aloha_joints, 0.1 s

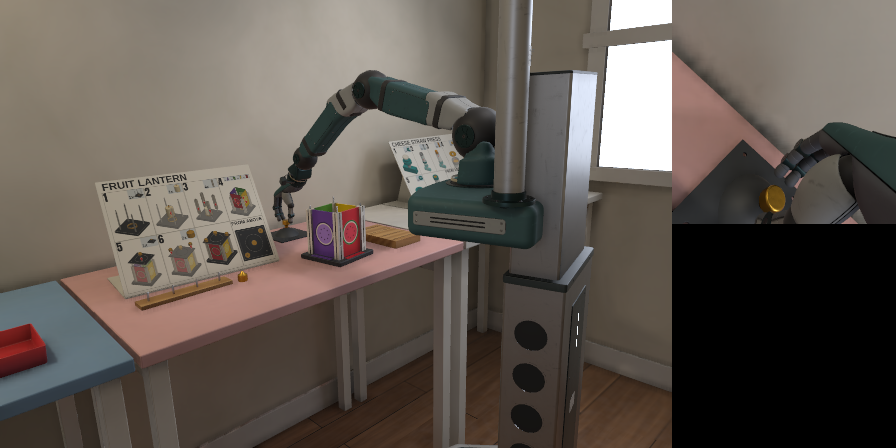R joints 14 66 63 15 0, 781 -158 61, -1 0 -100, 97 -24 -1, 40, tips 15 19 125, 21 74 125, 4 75 125. Torso joints 691. Base. Camera -333 1064 437, 58 -78 -24, -81 -58 -4
[0.237, 1.144, 1.096, 0.262, 0.004, 0.42, 0.015, 0.019, 0.125, 0.021, 0.074, 0.125, 0.004, 0.075, 0.125, 0.691, 0.000, 0.000, 0.000]

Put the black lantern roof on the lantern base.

[0.236, 1.159, 1.092, 0.246, 0.005, 0.42, 0.015, 0.019, 0.125, 0.021, 0.074, 0.125, 0.004, 0.075, 0.125, 0.691, 0.000, 0.000, 0.000]
